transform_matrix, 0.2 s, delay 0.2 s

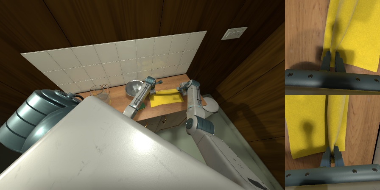R 765 14 851, 29 28 -91, 64 66 40, 8. L 612 238 844, 22 -2 -97, -68 -72 -14, 10. Camera 117 38 1594, 47 29 -83, 52 -85 0
right matrix: -0.716 0.635 0.289 0.765 0.698 0.658 0.283 0.014 -0.010 0.404 -0.915 0.851; gripper: 0.008
left matrix: 0.697 -0.682 0.222 0.612 -0.696 -0.717 -0.019 0.238 0.173 -0.142 -0.975 0.844; gripper: 0.010

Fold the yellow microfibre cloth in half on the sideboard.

right matrix: -0.721 0.647 0.248 0.757 0.693 0.672 0.260 0.005 0.001 0.360 -0.933 0.836; gripper: 0.006
left matrix: 0.698 -0.681 0.221 0.607 -0.696 -0.718 -0.015 0.234 0.169 -0.143 -0.975 0.835; gripper: 0.007
